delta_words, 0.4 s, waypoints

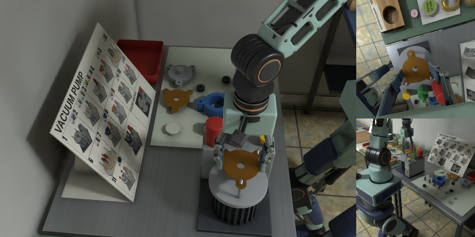R 123 682 510, 0 100 0, -100 0 10, 78. Base. Camera 873, -2 73 69, 100 2 0

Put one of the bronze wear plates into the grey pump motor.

R down 3 close 10 B500500500
